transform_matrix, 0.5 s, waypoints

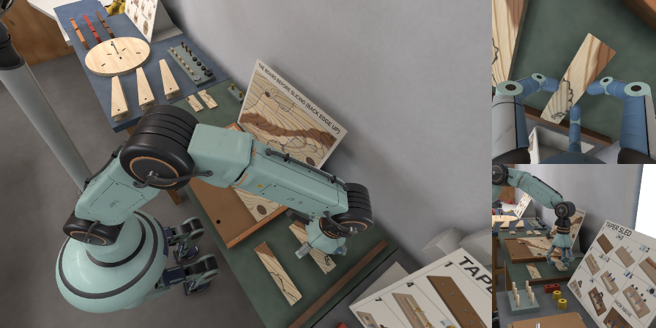R 445 -288 28, -5 -1 -100, 99 14 -5, 42, tips 0 -32 133, 23 16 132, -23 15 132. Base. Camera 208 -352 693, 23 49 -84, 90 -44 0
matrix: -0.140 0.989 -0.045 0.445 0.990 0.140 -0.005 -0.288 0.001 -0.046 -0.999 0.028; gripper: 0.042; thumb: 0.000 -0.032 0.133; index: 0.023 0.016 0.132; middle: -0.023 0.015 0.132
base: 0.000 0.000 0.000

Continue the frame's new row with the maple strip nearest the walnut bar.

matrix: -0.140 0.989 -0.046 0.417 0.990 0.140 -0.005 -0.236 0.001 -0.046 -0.999 0.050; gripper: 0.027; thumb: 0.000 -0.025 0.131; index: 0.020 0.011 0.130; middle: -0.020 0.011 0.130
